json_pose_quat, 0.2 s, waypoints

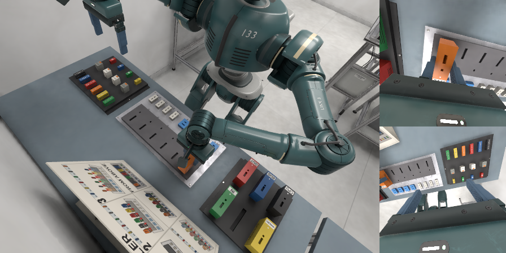R 422 -230 291, 0 0 -100, 0 -100 0, 110. L 438 148 53, 0 0 -100, 0 -100 0, 34. Base. Camera 689 271 668, -46 -29 -84, -66 74 11
{"right": {"position": [0.422, -0.230, 0.291], "rotation": [0.000, -1.000, 0.000, 0.000], "gripper": 0.110}, "left": {"position": [0.438, 0.148, 0.053], "rotation": [0.000, -1.000, 0.001, -0.002], "gripper": 0.034}, "base": [0.000, 0.000, 0.000]}

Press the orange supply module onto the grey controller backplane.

{"left": {"position": [0.438, 0.148, 0.048], "gripper": 0.000}}
